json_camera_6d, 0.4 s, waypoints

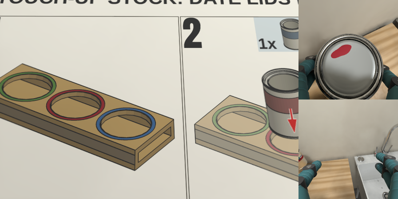R 427 -183 57, 13 -3 99, 99 4 -13, 112, tips 0 -65 145, 12 64 146, -12 64 147. L 77 -131 379, 28 60 74, 86 19 -48, 94, tips 0 57 146, 12 -54 147, -12 -54 147. Base. Head 28 22. Camera 213, 0 -93 -38
{"right": {"position": [0.427, -0.183, 0.057], "rotation": [0.035, -0.999, -0.039, 0.991, 0.039, -0.125], "gripper": 0.112, "thumb": [0.000, -0.065, 0.145], "index": [0.012, 0.064, 0.146], "middle": [-0.012, 0.064, 0.147]}, "left": {"position": [0.077, -0.131, 0.379], "rotation": [0.433, -0.774, 0.463, 0.856, 0.190, -0.481], "gripper": 0.094, "thumb": [0.000, 0.057, 0.146], "index": [0.012, -0.054, 0.147], "middle": [-0.012, -0.054, 0.147]}, "base": [0.000, 0.000, 0.000], "head": [0.490, 0.384]}

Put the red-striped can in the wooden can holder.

{"right": {"position": [0.427, -0.183, 0.057], "rotation": [0.034, -0.999, -0.039, 0.991, 0.039, -0.125], "gripper": 0.112, "thumb": [0.000, -0.065, 0.145], "index": [0.012, 0.064, 0.146], "middle": [-0.012, 0.065, 0.147]}, "left": {"position": [0.077, -0.133, 0.378], "rotation": [0.433, -0.774, 0.462, 0.856, 0.191, -0.481], "gripper": 0.080, "thumb": [0.000, 0.029, 0.145], "index": [0.012, -0.029, 0.146], "middle": [-0.012, -0.028, 0.145]}, "base": [-0.016, 0.022, 0.071], "head": [0.486, 0.383]}
